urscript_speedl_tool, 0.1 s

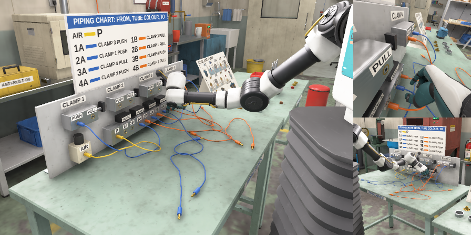R -24 454 1198, -38 88 27, 59 1 81, 13, tips 15 27 125, 15 67 125, 6 44 74, -10 40 66, -21 39 60. Base. Camera 528, 0 38 92, 100 -1 0

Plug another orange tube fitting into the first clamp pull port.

speedl(in_tool([-0.032, 0.010, -0.119, 0.00, 0.00, 0.00]), a=5)
rq_move(220)
set_thumb([0.000, 0.000, 0.000])
set_index([0.000, 0.000, 0.000])
set_middle([0.000, 0.000, 0.000])
set_ring([0.000, 0.000, 0.000])
set_little([0.000, 0.000, 0.000])
set_base([0.000, 0.000, 0.00])
